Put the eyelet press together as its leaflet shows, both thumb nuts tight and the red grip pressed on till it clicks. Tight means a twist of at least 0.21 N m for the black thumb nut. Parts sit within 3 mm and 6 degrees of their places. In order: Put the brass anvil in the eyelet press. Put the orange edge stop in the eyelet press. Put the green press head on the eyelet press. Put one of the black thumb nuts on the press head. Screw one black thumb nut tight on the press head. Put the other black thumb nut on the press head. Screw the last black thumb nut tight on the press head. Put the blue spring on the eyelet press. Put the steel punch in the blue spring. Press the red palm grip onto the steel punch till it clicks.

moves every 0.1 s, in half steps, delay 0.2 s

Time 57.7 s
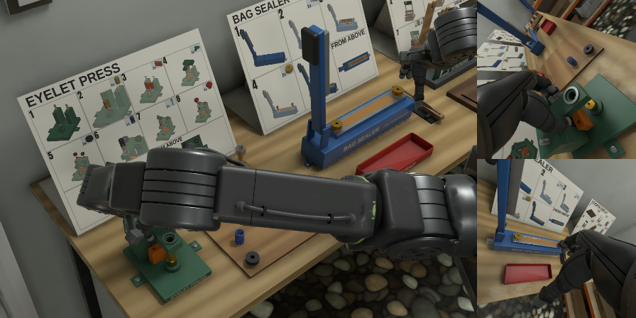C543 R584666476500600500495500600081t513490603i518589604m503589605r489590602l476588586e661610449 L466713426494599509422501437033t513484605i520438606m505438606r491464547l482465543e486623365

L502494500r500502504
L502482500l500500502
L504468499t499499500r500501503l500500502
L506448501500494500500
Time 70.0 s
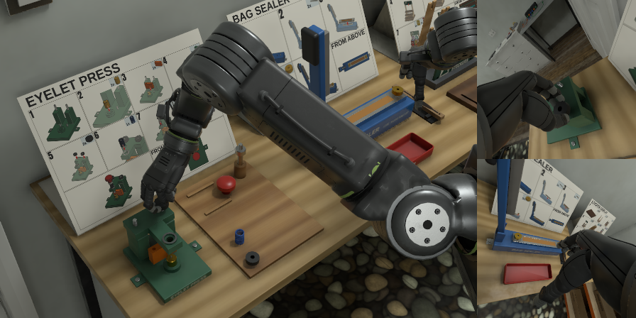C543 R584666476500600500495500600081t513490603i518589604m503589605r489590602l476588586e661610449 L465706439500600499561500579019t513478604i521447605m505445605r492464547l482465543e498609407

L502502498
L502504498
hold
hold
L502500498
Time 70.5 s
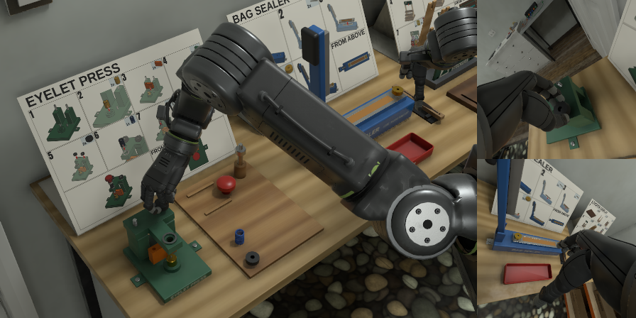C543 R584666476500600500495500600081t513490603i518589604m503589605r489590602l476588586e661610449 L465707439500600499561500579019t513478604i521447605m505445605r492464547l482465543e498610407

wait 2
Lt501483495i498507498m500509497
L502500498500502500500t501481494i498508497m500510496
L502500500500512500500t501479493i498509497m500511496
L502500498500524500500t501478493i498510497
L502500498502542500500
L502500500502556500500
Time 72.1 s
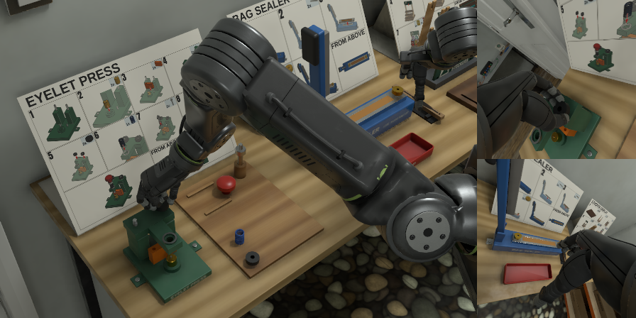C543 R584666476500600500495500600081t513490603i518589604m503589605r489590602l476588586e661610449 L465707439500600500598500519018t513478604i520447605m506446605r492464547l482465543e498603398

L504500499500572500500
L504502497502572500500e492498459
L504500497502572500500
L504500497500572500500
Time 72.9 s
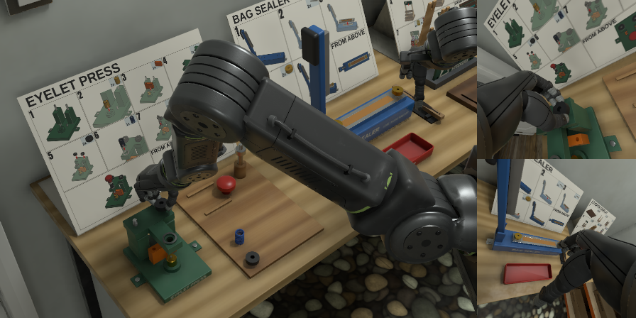C543 R584666476500600500495500600081t513490603i518589604m503589605r489590602l476588586e661610449 L465707439500600500580500439018t512478604i520447605m506446605r492464547l482465543e495602383

L502500498500570500500
L502500498500572500500
L502500498500572500500
L502500498500572500500
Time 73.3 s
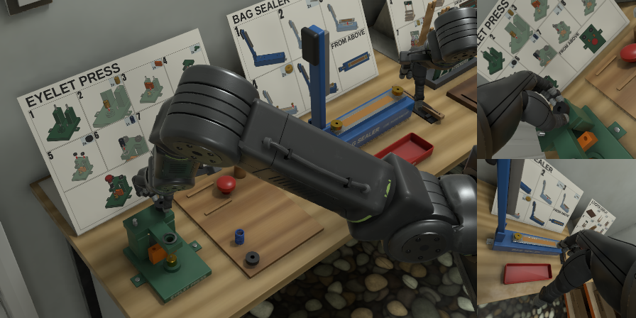C543 R584666476500600500495500600081t513490603i518589604m503589605r489590602l476588586e661610449 L466707439500600500548500412018t512478604i520447605m506446605r492464547l482465543e493605375

L502500498500570500500
L502500498500570500500
L502500498502570500500
L502500498502570500500e480546500
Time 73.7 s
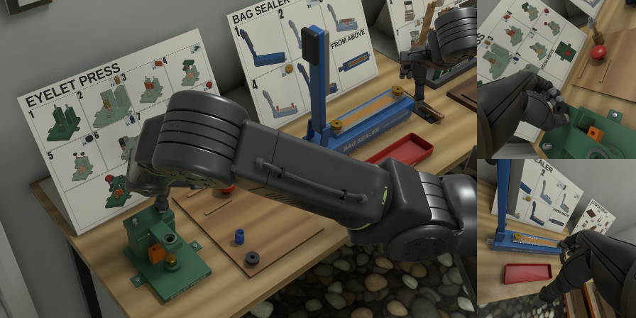C543 R584666476500600500495500600081t513490603i518589604m503589605r489590602l476588586e661610449 L466707439500600500508500400018t512478604i520447605m506446605r492464547l482465543e491610371

L502500498500570500500
L500500498500570500500
L500500498500560500500
L502500498500546500500
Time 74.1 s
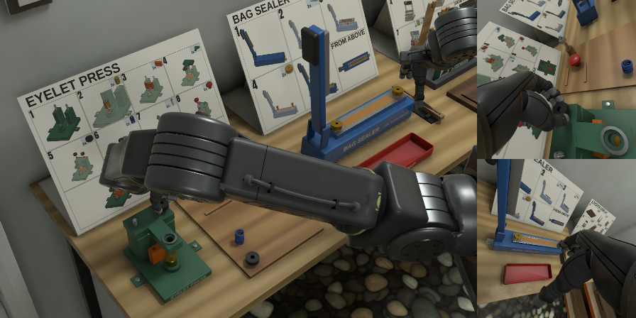C543 R584666476500600500495500600081t513490603i518589604m503589605r489590602l476588586e661610449 L466707439500600500467500406018t513478604i520447605m506446605r492464547l482465543e488616371

L502500500500528500500
hold
hold
hold
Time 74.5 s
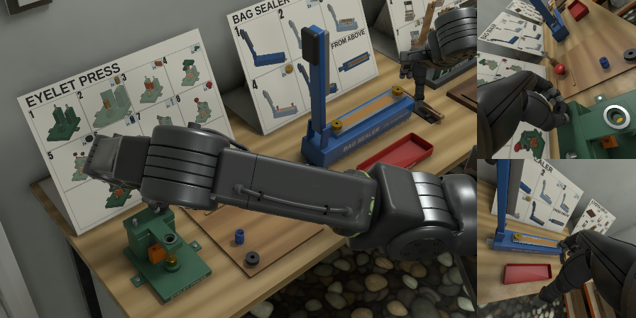C543 R584666476500600500495500600081t513490603i518589604m503589605r489590602l476588586e661610449 L466707439500600500441500420018t513478604i520447605m506446605r492464547l482465543e486621373

hold
Lt500489497i500504499m499506498
Lt500499500i500500501m500501500
Lt500501500i500499500m500499500
Lt500501500i499498500m501498500
Lt500502500m500498500
Lt500502500i500497500m500497500
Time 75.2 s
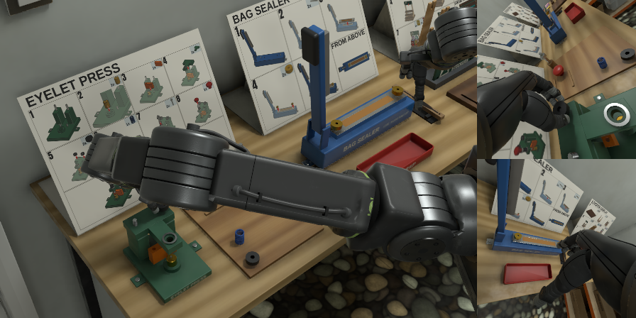C543 R584666476500600500495500600081t513490603i518589604m503589605r489590602l476588586e661610449 L466707439500600500439500421021t513480605i520446606m506444606r492464547l482465543e485622373

Lt500508500i500490500m500492500r500501503l500501502
L502498498i500489500m500492500
L502498498t500505500i500492500r500502506l501502505
Ll500501503
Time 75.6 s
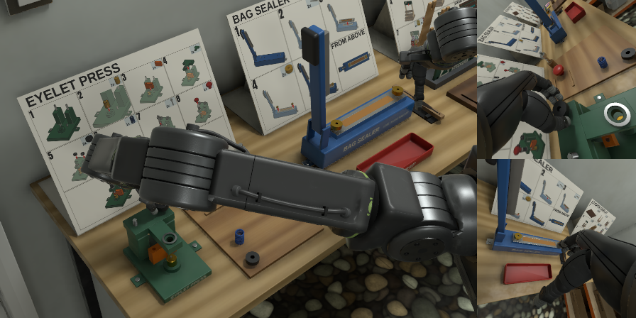C543 R584666476500600500495500600081t513490603i518589604m503589605r489590602l476588586e661610449 L466707439500600500439500421032t513484605i520439606m506439606r492465548l482465544e485622373

Lr500500503l500500503
Lr500500502l500500501
L502498498500490500500r500500502l501501502
L502498500500470500500
L502498500500444500500l500500501
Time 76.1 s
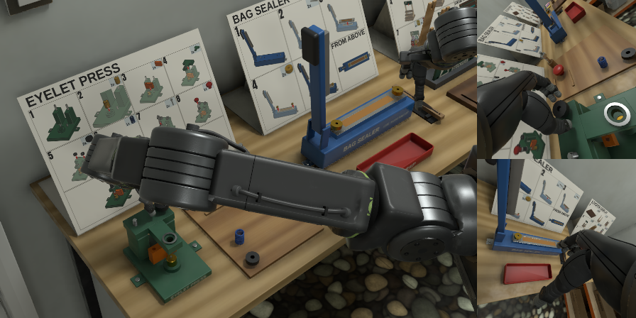C543 R584666476500600500495500600081t513490603i518589604m503589605r489590602l476588586e661610449 L466707439500600500439500421040t513487605i519434606m506435606r492466553l482466548e485622373

L504498499500416500500r500500501l500500501
L502498498500396500500
L502496498500386500500
L502498498500382500500
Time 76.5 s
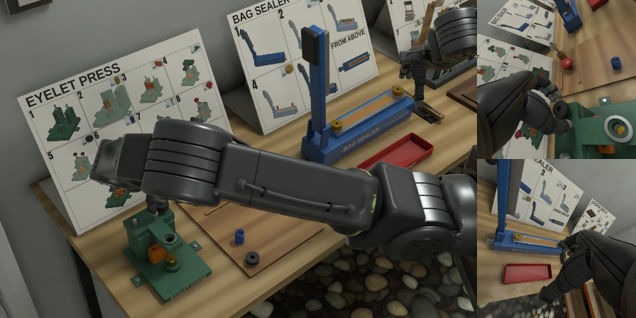C543 R584666476500600500495500600081t513490603i518589604m503589605r489590602l476588586e661610449 L465708439500600500463500407040t513487605i520434606m506435606r492466555l482467550e487617371

L502498498500380502500
L502498498500380502500
L501498496500382502500e525460571
L501498496500382500500
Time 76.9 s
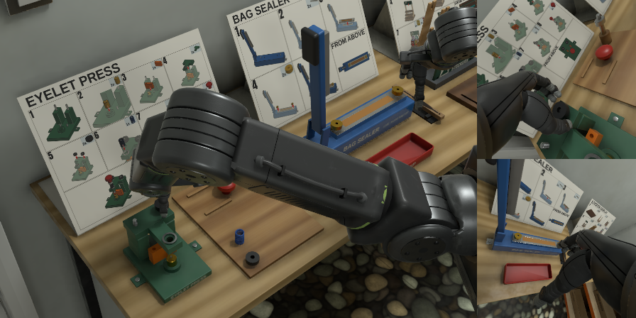C543 R584666476500600500495500600081t513490603i518589604m503589605r489590602l476588586e661610449 L465708440501600500530500405040t513487605i520434606m506435606r492466556l482468550e492608373

L501498496498382500500
L502500498498382500500
L504500497498382502500
L504500497498382502500e514516577
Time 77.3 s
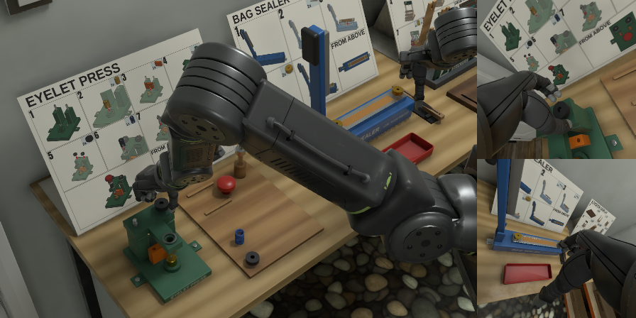C543 R584666476500600500495500600081t513490603i518589604m503589605r489590602l476588586e661610449 L465707439501600500584500446040t513487605i520434606m506435606r492466556l482468550e496601385

L506498497500382500500
L506498499500382500500e503532562
L506498499500382500500
L504500499500382498500
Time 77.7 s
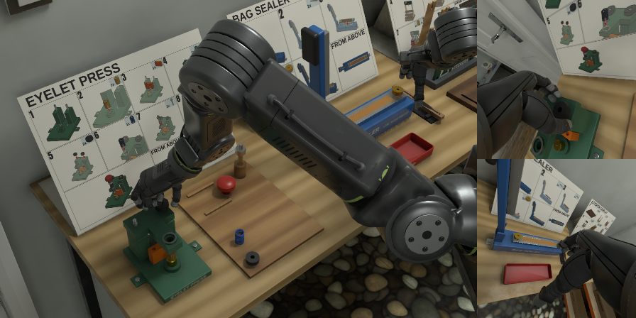C543 R584666476500600500495500600081t513490603i518589604m503589605r489590602l476588586e661610449 L465707439499600500599501513040t513487605i520434606m506435606r492466556l482468550e498603397

L504500499500380498500e499546551
L504498499500392498500e508536555
L504498501500410500500e518524556
L504496501502438500500e516516544
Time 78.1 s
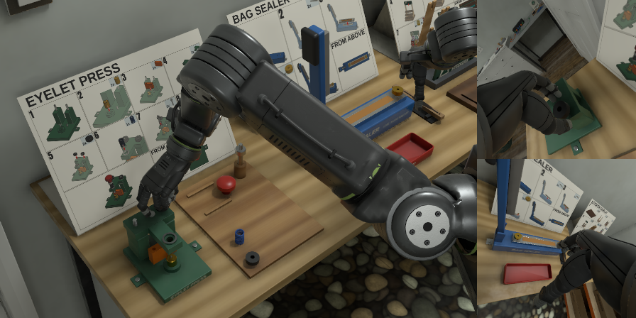C543 R584666476500600500495500600081t513490603i518589604m503589605r489590602l476588586e661610449 L465707438500600499568501574040t513487605i520434606m506435606r492466556l482468550e498610406

hold
hold
hold
Lt500495500i500506500m500506500
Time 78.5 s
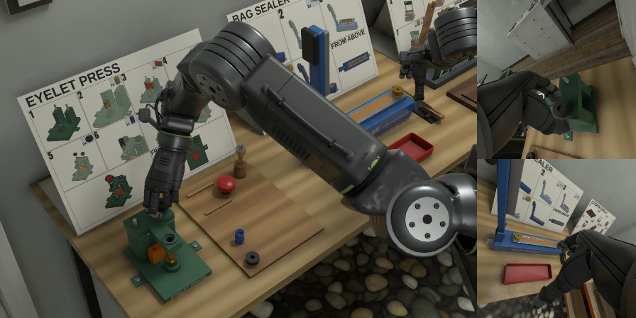C543 R584666476500600500495500600081t513490603i518589604m503589605r489590602l476588586e661610449 L465707439500600500531500595040t513487605i520434606m506435606r492466556l482468550e500612413

hold
Lt500495500i500506500m500506500
Lt500495500i500506500m500506500
Lt500495500i500506500m500506500
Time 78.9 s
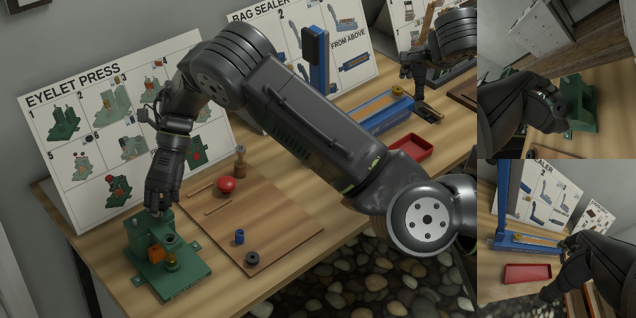C543 R584666476500600500495500600081t513490603i518589604m503589605r489590602l476588586e661610449 L465707439500600500530500595033t513484605i520438606m506439606r492466556l482468550e500612413

Lt500495500i500506500m500506500
Lt500495500i500506500m500501500
Lt500495499i500503499m499504498
Lt501486496i499507497m499507496r500500498l500500498
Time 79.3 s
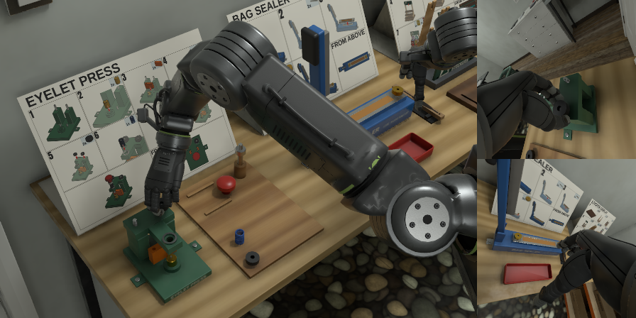C543 R584666476500600500495500600081t513490603i518589604m503589605r489590602l476588586e661610449 L465707439500600500530500595022t513480605i520445606m506444606r492466556l482468550e500612413

Lt502480493i499510496m499511495
L502498500500506500500t501484495i499508497m500508497r500500497l501500498
L502498498500520500500i499509497m500509497l501500498
L502498498500540500500r500500498
L502496498500560502500r500500498l500500498
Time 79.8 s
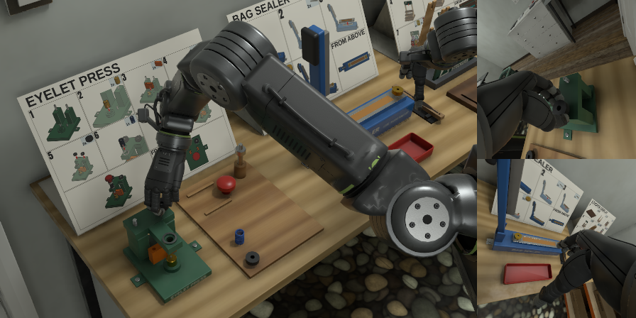C543 R584666476500600500495500600081t513490603i518589604m503589605r489590602l476588586e661610449 L465707439501600500532500595020t512478604i520445605m505445605r492466553l483468548e500612413

L502496498500574502500e499476472
L502496500500582500500t502482495r500500498l500500498
L502498498500584500500t502480494i498510497m500509496r500500498e487480453
L502498500500586500500t503478493i498511497m500510496r500500498l500499498e485482450
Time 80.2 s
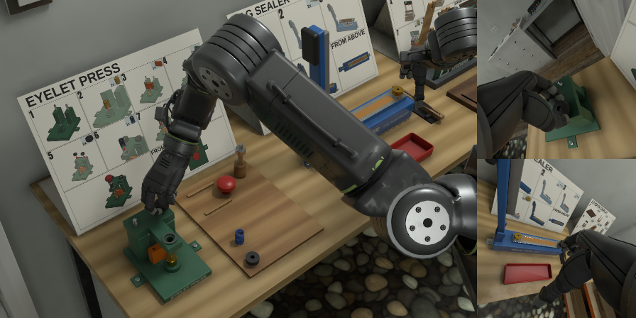C543 R584666476500600500495500600081t513490603i518589604m503589605r489590602l476588586e661610449 L465707439500600500562500578020t512479604i520446605m505446605r492466551l483467546e501609411

L502498500500586500500t503477492r500499498
L502498500500586500500
L502498500500584500500l500499499
L504498499500584500500
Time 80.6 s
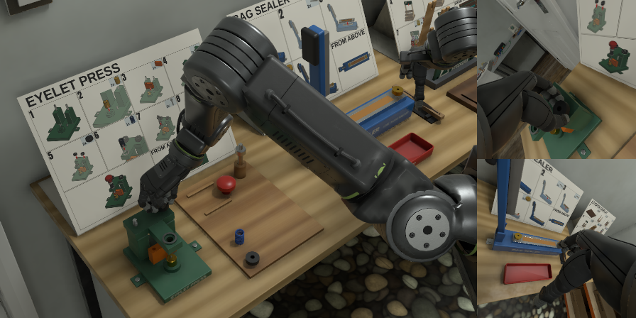C543 R584666476500600500495500600081t513490603i518589604m503589605r489590602l476588586e661610449 L465708439500600500592500538019t513479604i520446605m505446605r492466549l482467544e499605403

L504498499500584500500i499511496r499499499e497484460
L504498499502584500500
L504498499502586500500
L504498499500586500500
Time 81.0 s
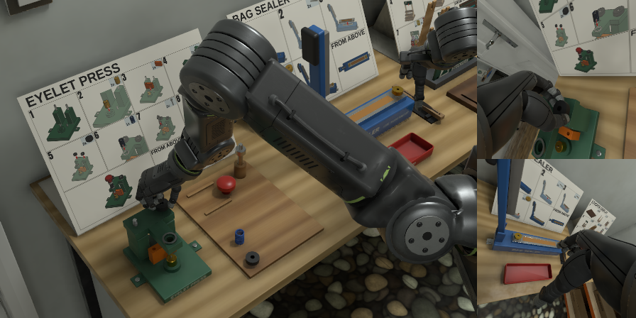C543 R584666476500600500495500600081t513490603i518589604m503589605r489590602l476588586e661610449 L465708439500600499599500490019t513478604i520446605m506446605r492465548l482466543e498602396

L504498499500584500500
L504498499500584500500
L504498499500584500500
L504498499500586500500
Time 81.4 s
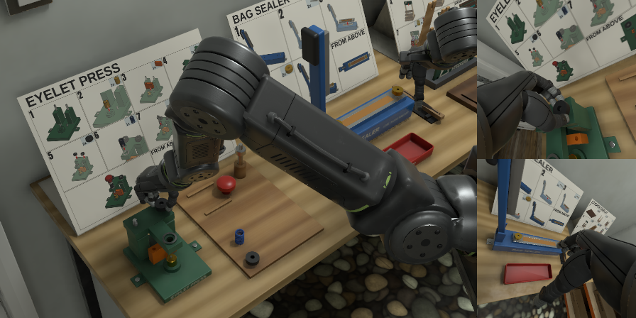C543 R584666476500600500495500600081t513490603i518589604m503589605r489590602l476588586e661610449 L465708439500600500582500443019t513478604i521446605m506446605r491465548l482466543e496601386

L504498499500584500500
L504498499500584500500
L504498497502584500500
L504498497502584500500
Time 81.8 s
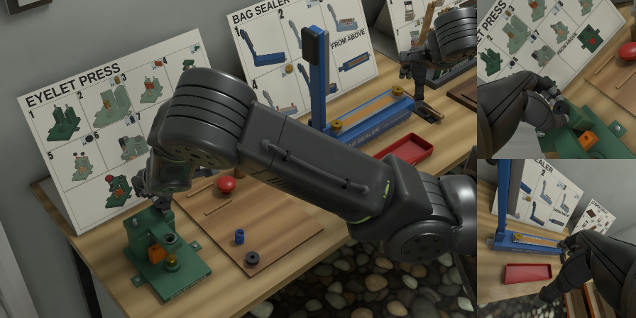C543 R584666476500600500495500600081t513490603i518589604m503589605r489590602l476588586e661610449 L465708439500600499545499411019t512478604i520447605m506446605r491465548l482466543e493605376

L506498497500584500500e478548478
L506498499500584500500
L506498499500584500500
L504498499500584500500
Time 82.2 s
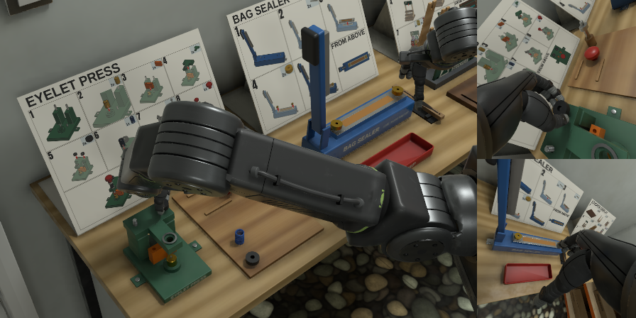C543 R584666476500600500495500600081t513490603i518589604m503589605r489590602l476588586e662610449 L465708439500600500496500400019t512478604i521447605m506446605r491465548l482466543e490611370

L504498499500586500500
L504498497500586498500
L506498497500576498500
L506498497500562500500
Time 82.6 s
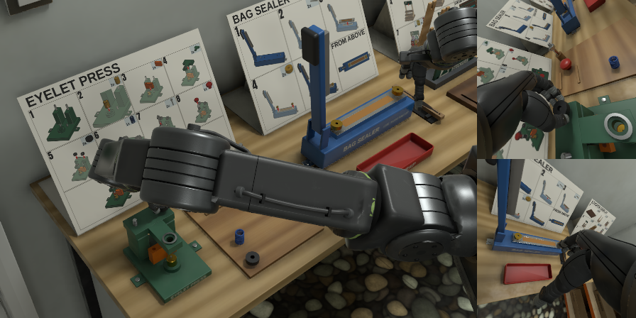C543 R584666476500600500495500600081t513490603i518589604m503589605r489590602l476588586e662610449 L465708439500600500449500414019t512479604i521447605m506447605r491465548l482466543e486620370

L506498497500544500500t504477492i497511496r500499499l500499500
hold
hold
hold
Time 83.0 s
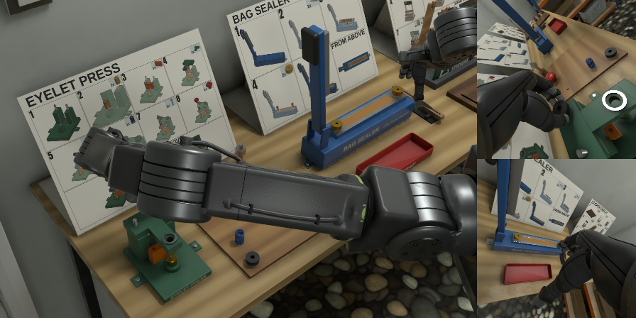C543 R584666476500600500495500600081t513490603i518589604m503589605r489590602l476588586e662610449 L465708439500600500422500437019t513478604i520447605m506447605r491464547l482465543e484628374

L504498497
hold
Lt503482495i499509498m500507498
Lt501494499i500503499m500502499
Lt500501500i500499500m500499500
Lt500501500m500499500
Lt500502500i500498500m500498500
Lt500502500i500498500m500498500
Lt500505500i500494500m500493500r500501501l500501501
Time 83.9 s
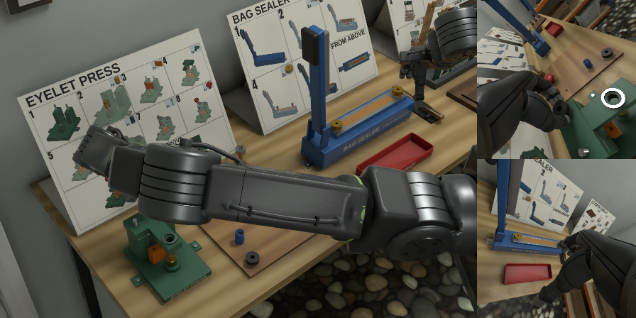C543 R584666476500600500495500600081t513490603i518589604m503589605r489590602l476588586e662610449 L466708439500600500420500439023t513481605i519445605m505445605r491464547l482465543e484629374

Lt500507500i500491500m500488500r500500503l500500502
Lt500505500m500491500r500502505l500501503
Li501495500m500496500r500501503l501502503
Lr500502503l501502504
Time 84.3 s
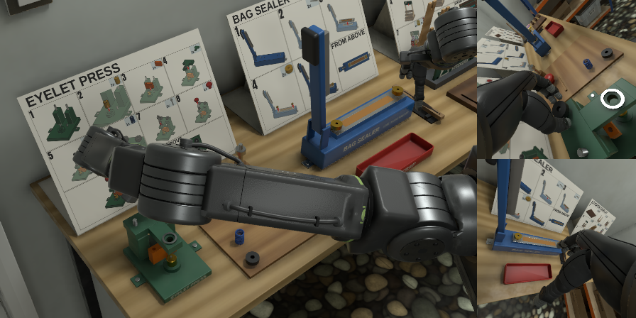C543 R584666476500600500495500600081t513490603i518589604m503589605r489590602l476588586e661610449 L466708439500600500421500439036t513486605i519437605m505436605r491464549l481465544e484629374

Lr500501503
L504498497500498500500r500501503l500500503
L502498500500482500500
L502498500500460500500r500500502
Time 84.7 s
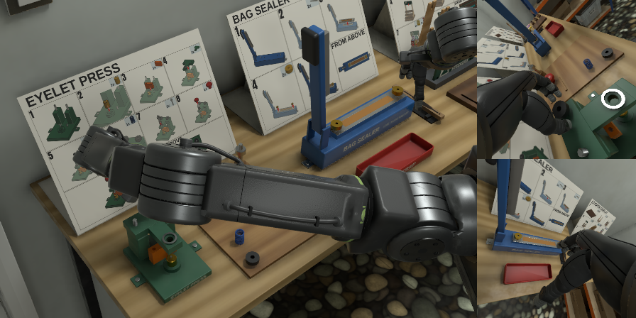C543 R584666476500600500495500600081t513490603i518589604m503589605r489590602l476588586e661610449 L466708439500600500421500439040t513487605i520434605m505434605r491466553l482467548e484629374

L502498500500430500500
L502498498500406500500
L502496498500392502500
L502496498500386502500
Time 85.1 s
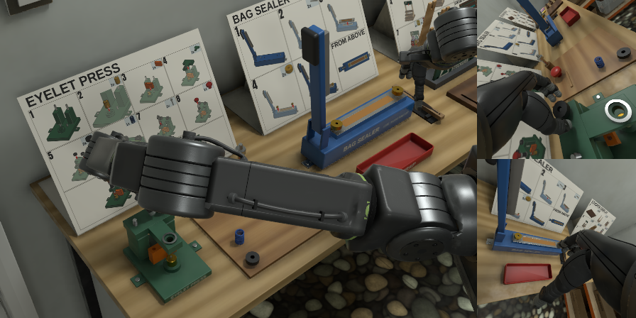C543 R584666476500600500495500600081t513490603i518589604m503589605r489590602l476588586e661610449 L466708439500600499440500420040t513487605i520434605m505434605r491467555l482467550e485625373

L502496498502384502500
L501498496502384500500
L501498496500384500500
L501498496500384500500
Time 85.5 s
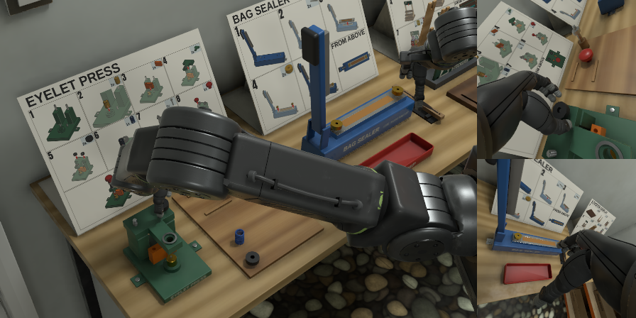C543 R584666476500600500495500600081t513490603i518589604m503589605r489590602l476588586e661610449 L466708440500600500502500400040t513487605i520434605m505434605r491467556l482467550e489613370

L501498496500384502500
L502498498500384502500e528464588
L502498498498384502500
L504500497498384500500
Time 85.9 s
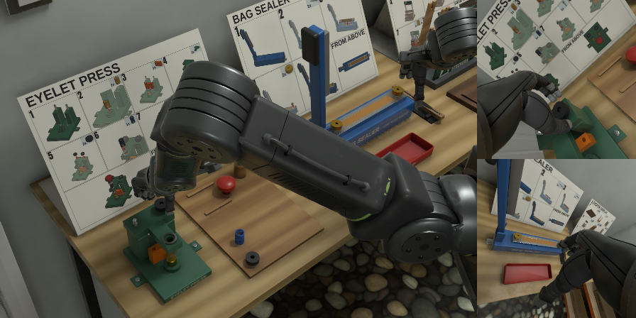C543 R584666476500600500495500600081t513490603i518589604m503589605r489590602l476588586e661610449 L465708439501600500565500424040t513487605i520434605m505434605r491467556l482467550e494604377

L504500497498384500500e513508573
L504500497500384500500
L504500497500384500500
L506500497500386500500e496536554
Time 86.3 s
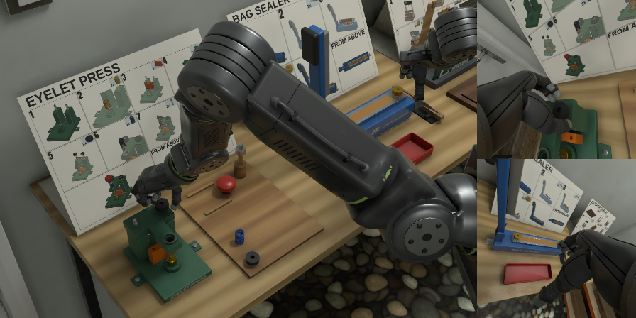C543 R584666476500600500495500600081t513490603i518589604m503589605r489590602l476588586e661610449 L465708439500600500598500482040t513487605i520434605m505434605r491467556l482467550e498601392

L506500499500386498500
L504498499500384498500e501538559
L504498499500384498500
L506498497500388500500e514532565
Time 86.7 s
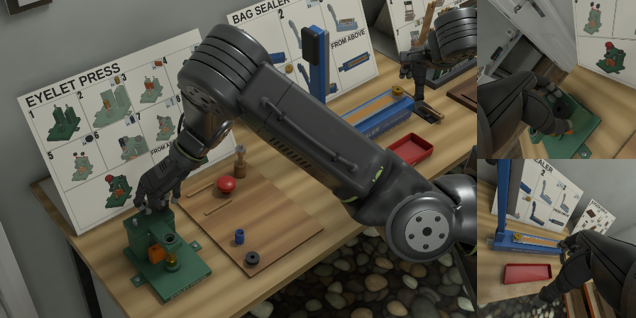C543 R584666476500600500495500600081t513490603i518589604m503589605r489590602l476588586e661610449 L465708439500600500588500547040t513487605i520434605m505434605r491467556l482467550e497606400

L506500497500404500500e519528560
L504498499500426500500
L504498501500454500500
hold
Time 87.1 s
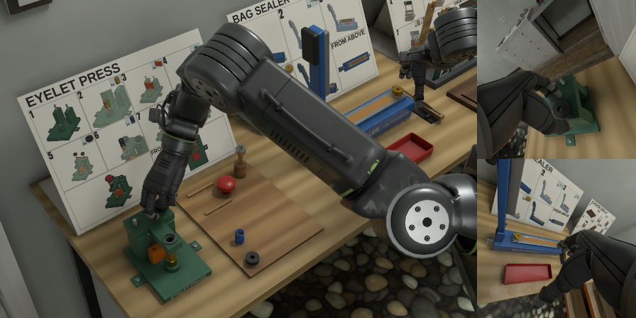C543 R584666476500600500495500600081t513490603i518589604m503589605r489590602l476588586e661610449 L465708438500600500543501590040t513487605i520434605m505434605r491467556l482467550e499611410

hold
Lt500497500i500503500m500503500
Lt500495500i500505500m500505500
Lt500495500m500505500
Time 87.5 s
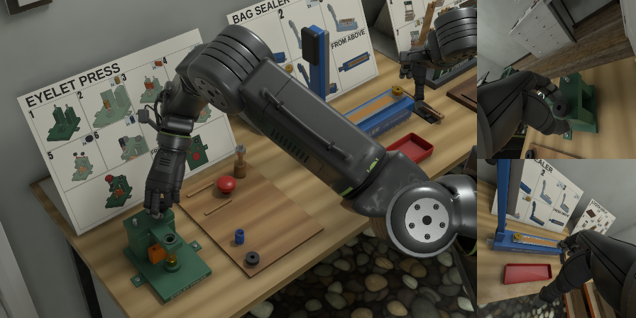C543 R584666476500600500495500600081t513490603i518589604m503589605r489590602l476588586e661610449 L465708439500600499530501595040t513487605i520434605m505434605r491467556l482467550e499613412

Lt500495500i500505500m500505500
Lt500496500i500505500m500505500
Lt500496500i500505500m500505500
Lt500496500i500505500m500505500
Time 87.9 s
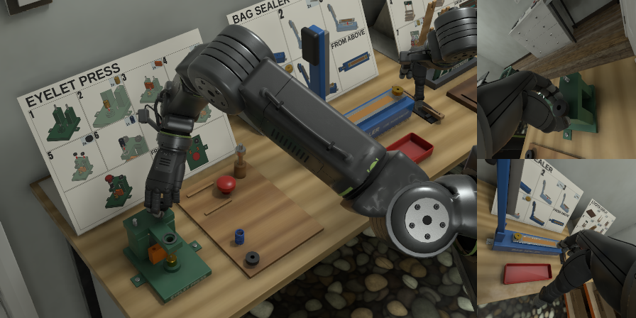C543 R584666476500600500495500600081t513490603i518589604m503589605r489590602l476588586e661610449 L465708439500600499530501595028t513482605i520440605m505440605r491467556l482467550e499613413

Lt500495500i500505500m500503500
L502498498502502500500t500499500i500501500m500501500
L502498498502514500500t501491498i499504499m500505498r500500499l500500499
L502498498500530500500t501482494i498508497m500509496r500500497l500500498
L502498498500550500500t502477492i498511496m500511495l501500498
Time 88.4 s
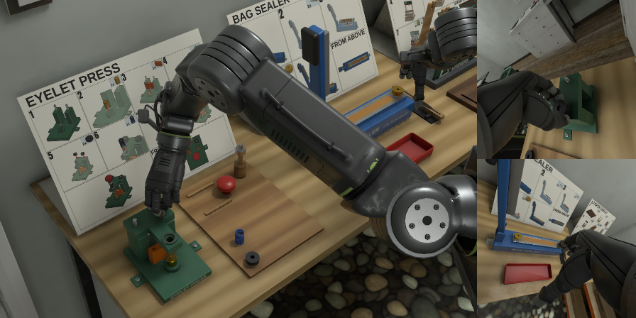C543 R584666476500600500495500600081t513490603i518589604m503589605r489590602l476588586e661610449 L465708439500600500530500595022t513479605i521444606m505444606r491467556l482467550e499613412

L502498500500568500500l501500498e511470494
L502496498500578500500t500484495i499508498m500509497r500500498l501499498e504470477
L502496498500584500500t500483495m499510497r500500498l500500498e496474466
L502496500500584500500t501480493i499509497m499511496r500500498l500500498
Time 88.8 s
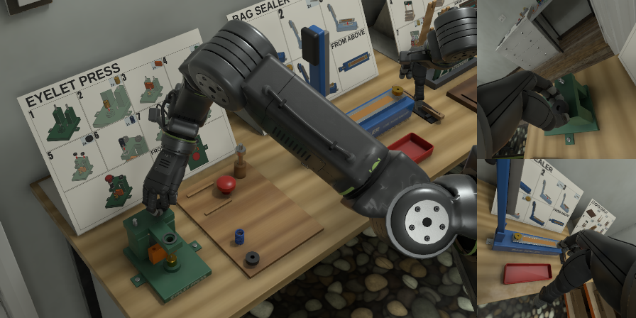C543 R584666476500600500495500600081t513490603i518589604m503589605r489590602l476588586e661610449 L465708439500600500553500585019t514477604i520445605m505445605r492467553l482467548e500610411

L502496500500586500500t501477492i499510497r500500498l500500498e487480453
L504496499500584500500r500500498e484486446
L504496499502584500500r500499498l500499498
L504498499502584500500r500499498
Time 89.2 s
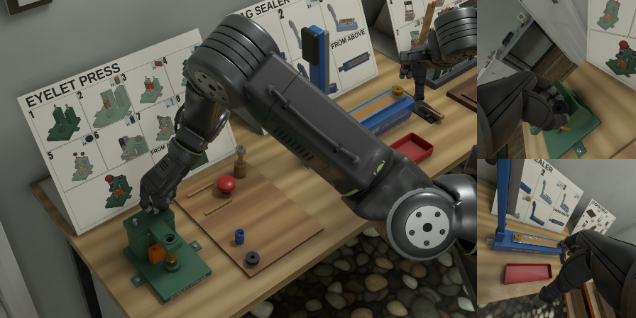C543 R584666476500600500495500600081t513490603i518589604m503589605r489590602l476588586e661610449 L465708439500600499587500550019t513478604i520446605m505446605r492467551l482467545e500605405

L504496499500586500500
L504496499500586500500e496486458
L504496499500586500500
L504496499500584500500
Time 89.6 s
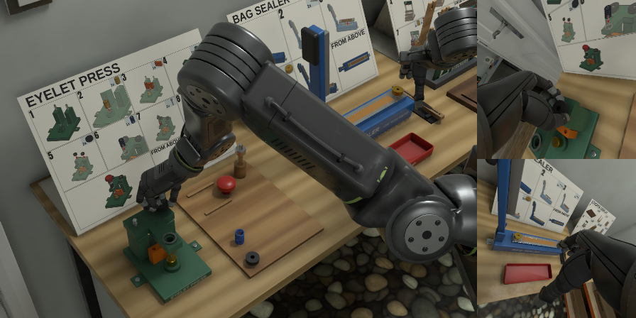C543 R584666476500600500495500600081t513490603i518589604m503589605r489590602l476588586e661610449 L465708439500600500600500502018t514478604i520447605m505445605r492466548l482466544e498603395

L504498497500584500500
L502498498502584500500
L502498498502584500500
L502498498502584500500
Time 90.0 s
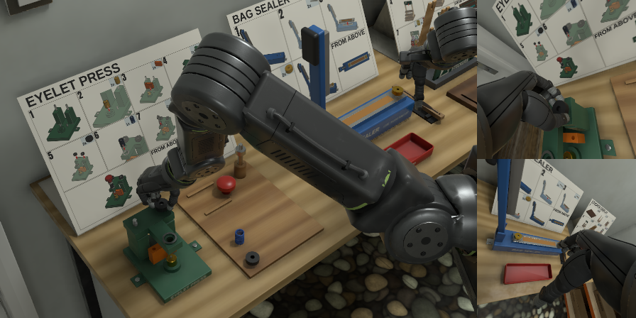C543 R584666476500600500495500600081t513490603i518589604m503589605r489590602l476588586e661610449 L465708439500600499589499454018t513477604i520447605m505445605r492466548l482466543e496602387

L502496498500586502500
L502496498500586502500t500477492r500499499l500499499
L504496499500584500500
L504496499500584500500
